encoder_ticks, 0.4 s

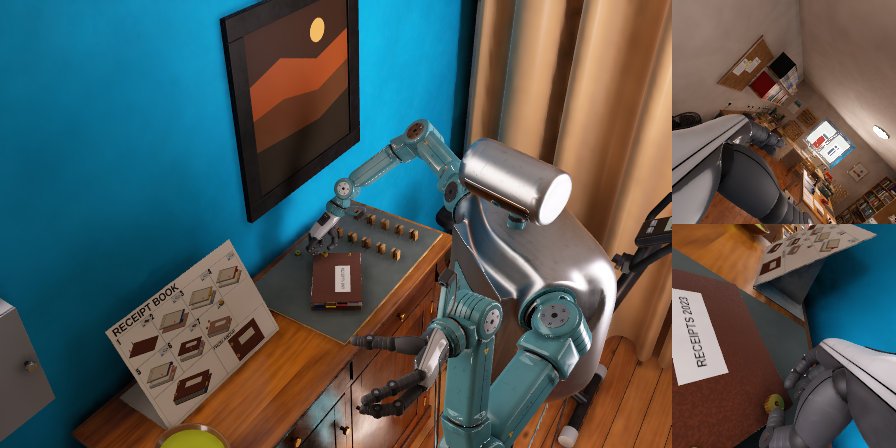R joints 27 95 -65 87 139 -23 -61, 347 -558 57, 0 0 -100, 95 30 0, 16, tips 17 25 107, 17 69 108, 6 44 75. L joints 64 32 2 128 -1 -105 102, 465 408 611, 99 -11 0, -11 -99 0, 96, tips 15 12 123, 21 -106 124, 4 -106 125. Torso joints 517. Base. Camera 621 1024 1339, -16 -79 -59, -97 22 -3
2359,3124,1309,3042,3632,1781,1353,16,17,25,107,17,69,108,6,44,75,2776,2408,2066,3508,2036,852,3211,96,15,12,123,21,-106,124,4,-106,125,517,0,0,2048

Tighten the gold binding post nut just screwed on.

2480,2949,1367,2733,3571,1275,904,16,17,25,107,17,69,108,6,44,75,2775,2408,2066,3508,2036,853,3211,96,15,12,123,21,-106,124,4,-106,125,517,0,0,2048
